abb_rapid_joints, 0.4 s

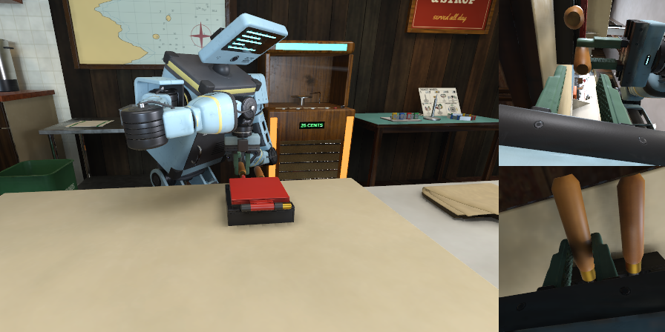R joints 115 50 -83 134 90 -95 -48, 370 -188 62, 0 -1 -100, 74 67 -1, 24. L joints 41 19 -80 134 -45 -47 -49, 301 -110 59, 67 -74 0, -13 -12 98, 38. Torso joints 371. Base. Camera 901 -883 373, -55 77 -32, 81 59 0
T_ROB_R: MoveAbsJ [115.2,49.9,-83.2,133.8,90.3,-94.9,-48.3], vmax, fine, tool0;
T_ROB_R: g_MoveTo 23.6;
T_ROB_L: MoveAbsJ [41.3,18.6,-79.9,134.4,-45.1,-46.9,-48.5], vmax, fine, tool0;
T_ROB_L: g_MoveTo 37.9;
Set_torso [370.9];
Set_base [0.0,0.0,0.0];

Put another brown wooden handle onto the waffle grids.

T_ROB_R: MoveAbsJ [115.3,50.3,-83.0,133.4,90.5,-95.0,-49.1], vmax, fine, tool0;
T_ROB_R: g_MoveTo 0.5;
Set_base [0.1,0.1,0.0];
